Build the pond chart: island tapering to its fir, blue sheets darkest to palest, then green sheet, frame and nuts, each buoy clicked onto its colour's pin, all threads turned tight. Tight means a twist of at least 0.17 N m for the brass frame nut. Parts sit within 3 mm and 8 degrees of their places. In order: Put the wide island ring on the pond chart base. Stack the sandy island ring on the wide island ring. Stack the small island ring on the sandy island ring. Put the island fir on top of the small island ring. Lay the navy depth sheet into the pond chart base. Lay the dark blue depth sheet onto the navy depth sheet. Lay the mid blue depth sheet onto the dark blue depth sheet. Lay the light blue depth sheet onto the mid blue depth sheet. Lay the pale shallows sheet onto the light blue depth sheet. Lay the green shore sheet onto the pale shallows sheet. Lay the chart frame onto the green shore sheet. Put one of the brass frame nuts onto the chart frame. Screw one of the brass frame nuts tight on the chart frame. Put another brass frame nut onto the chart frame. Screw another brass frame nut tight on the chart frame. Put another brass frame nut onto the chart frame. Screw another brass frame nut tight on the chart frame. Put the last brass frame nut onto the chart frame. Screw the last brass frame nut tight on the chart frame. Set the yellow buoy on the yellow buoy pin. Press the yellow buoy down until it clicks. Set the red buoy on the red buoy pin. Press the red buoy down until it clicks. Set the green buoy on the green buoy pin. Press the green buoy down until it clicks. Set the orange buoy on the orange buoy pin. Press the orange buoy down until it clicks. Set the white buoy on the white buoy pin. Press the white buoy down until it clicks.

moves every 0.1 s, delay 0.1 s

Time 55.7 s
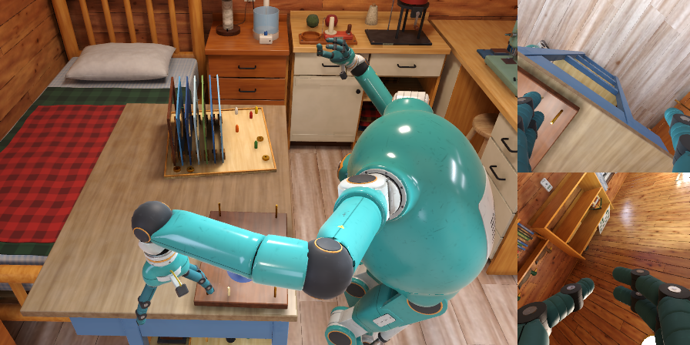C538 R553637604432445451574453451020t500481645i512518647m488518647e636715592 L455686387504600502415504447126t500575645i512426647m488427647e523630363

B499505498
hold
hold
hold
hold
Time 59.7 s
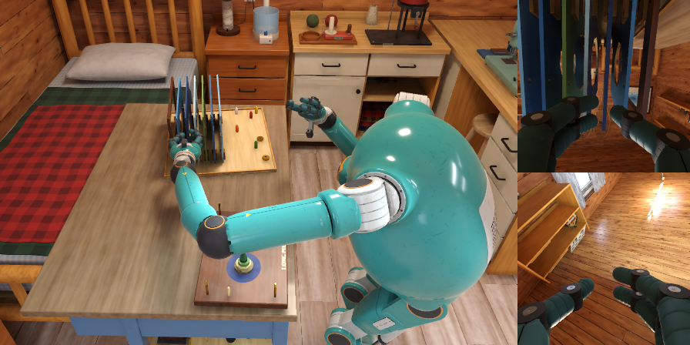C538 R527654536450440438585480451020t500481645i512518647m488518647e610738558 L441685540489512599401500489012t500515646i512486646m488486647e477668415

L500500502501500500500
L499501508506500501500
L497502514510499501500
L496503515509499501500
L497500514
L498500513502500500500
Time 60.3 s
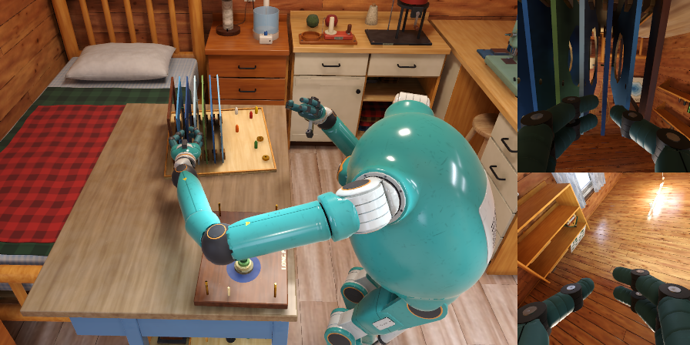C538 R526654536450440438585480451020t500481645i512518647m488518647e610738558 L440686545489502599401500489012t500515646i512486646m488486647e478679420

L499499512
L499500507
hold
L501500501
Lt500495500i500503501m500504500
Li500504500m500505500
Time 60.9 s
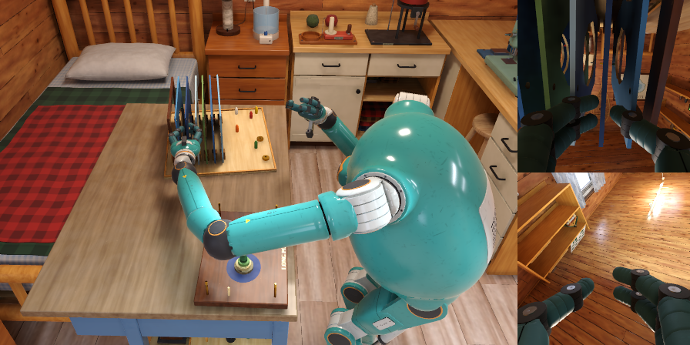C538 R527654536450440438585480451020t500481645i512518647m488518647e610738558 L439686550488500599401500488012t500515646i512487646m488486647e478680425

L500500501t500495500i500504500m500505500
Lt500495500i500505500m500505500
Lt500499500i500505500m500502500
Lt500495498i500503499m500504499
Lt500486493i500509495m500511495
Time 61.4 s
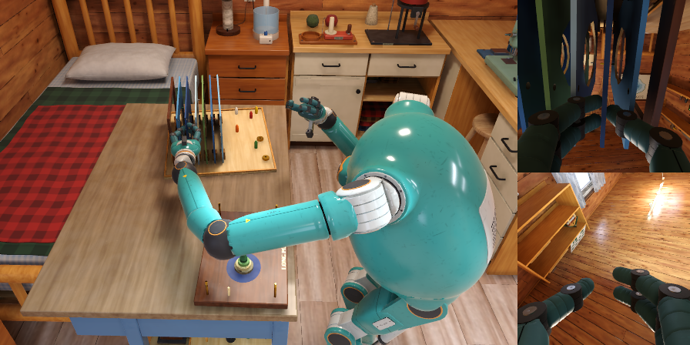C538 R527654536450440438585480451020t500481645i512518647m488518647e610738558 L439686550489500599401500489003t500511646i512491647m488491647e478680425

L501499495t500477487i500516491m500517491
L501498488t500475485i500518490m500519490
L501498485i500518491m500519490
L501499486t500482490i500514493m500514493
L501501492t500494497i500505498m500505498
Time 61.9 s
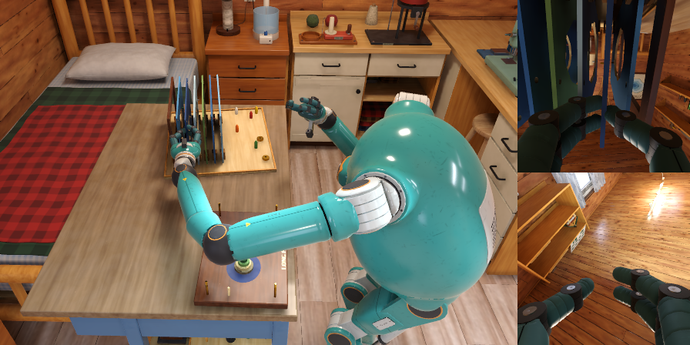C538 R527654536450440438585480451020t500481645i512518647m488518647e610738558 L440685545488500599401500488000t500508645i512492646m488492646e478680421

L500501497t500501500i500499500m500499500
L500501499t500502500i500498500m500498500
Lt500503500i500497500m500497500
L500500503t500503500i500496500m500496500
L499501506t500500501i500504500m500505500
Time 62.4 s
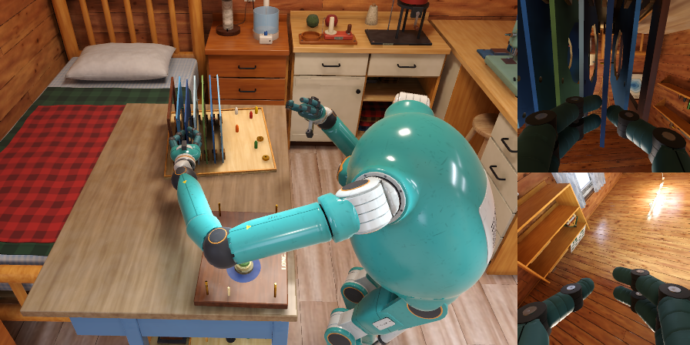C538 R527654536450440438585480451020t500481645i512518647m488518647e610738558 L440685544488500599401500488006t500512645i512489646m488489647e479680419

L499501506t500500501i500504500m500505500
Lt500499500
Lt500500499i500505500m500504499
Lt500493497i500503499m500504498
Lt500483492i500509495m500510495
Lt500475487i500515492m500516492
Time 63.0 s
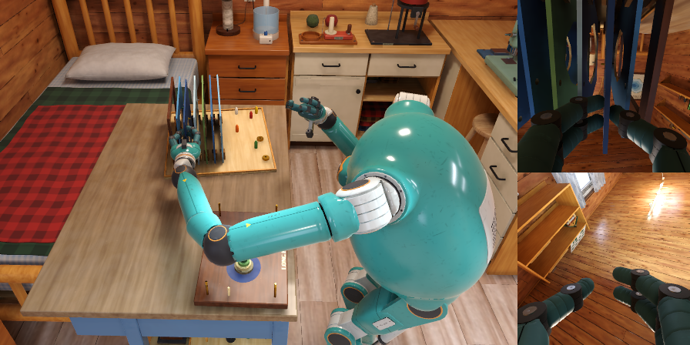C538 R527654536450440438585480451020t500481645i512518647m488518647e610738558 L439686546489500599401500489002t500512646i512493647m488494646e479680421

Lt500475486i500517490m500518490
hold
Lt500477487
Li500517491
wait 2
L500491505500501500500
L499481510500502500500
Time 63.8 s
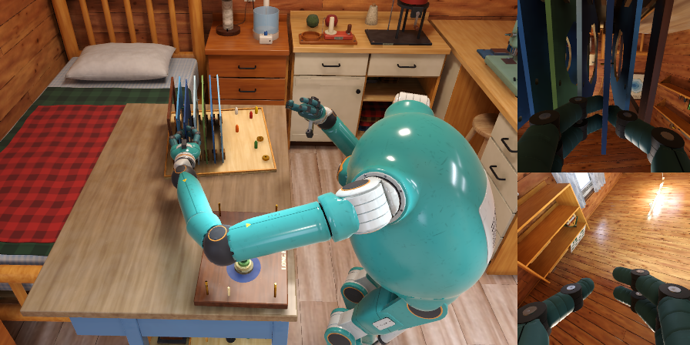C538 R527654536450440438585480451020t500481645i512518647m488518647e610738558 L439686546489500599401500489000t500510645i512494645m488494646e479680421

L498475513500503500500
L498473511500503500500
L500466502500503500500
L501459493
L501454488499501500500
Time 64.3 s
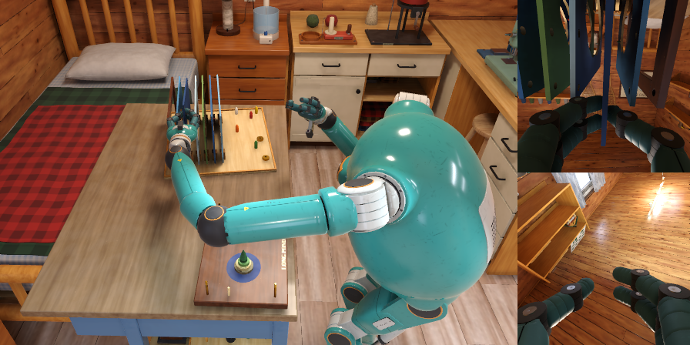C538 R526654536450440438585480451020t500481645i512518647m488518647e610738558 L439670550494500600400500494000t500510645i512494645m488494646e476670425

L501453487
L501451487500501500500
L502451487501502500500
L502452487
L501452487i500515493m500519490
